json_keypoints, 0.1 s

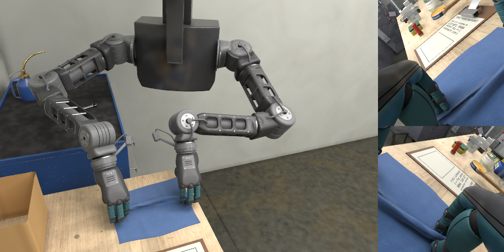R 642 -83 915, 1 1 -100, 84 54 1, 6, tips 15 32 124, 21 51 125, 4 54 125, -12 53 122. L 570 81 915, 2 1 -100, -96 -27 -2, 22, tips 14 -17 124, 21 -52 126, 4 -54 125, -12 -55 122. Base. Camera 1151 111 1515, -86 -4 -52, -7 100 4
{"right": {"points": [640.1, -84.1, 1035.2, 630.8, -90.3, 915.0, 652.4, -76.4, 915.4], "thumb": [14.6, 31.8, 124.5], "index": [21.4, 51.0, 125.5], "middle": [4.2, 54.1, 125.3], "ring": [-12.5, 52.8, 122.1]}, "left": {"points": [567.5, 80.2, 1035.2, 549.8, 75.4, 914.8, 589.8, 86.8, 915.6], "thumb": [14.5, -16.5, 124.2], "index": [21.2, -52.0, 125.7], "middle": [4.3, -54.3, 125.3], "ring": [-12.5, -54.6, 121.9]}, "base": [0.0, 0.0, 0.000]}

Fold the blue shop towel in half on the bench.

{"right": {"points": [638.6, -84.7, 1031.6, 631.3, -89.6, 911.5, 648.5, -78.5, 911.7], "thumb": [14.7, 37.3, 124.4], "index": [21.4, 46.9, 124.6], "middle": [4.2, 49.2, 125.3], "ring": [-12.5, 47.3, 121.6]}, "left": {"points": [565.8, 80.2, 1030.9, 550.6, 76.7, 910.6, 585.5, 86.6, 911.4], "thumb": [15.3, -17.2, 124.3], "index": [21.2, -46.9, 124.8], "middle": [4.3, -49.3, 125.3], "ring": [-12.5, -48.5, 121.9]}, "base": [-0.1, 0.2, 0.000]}
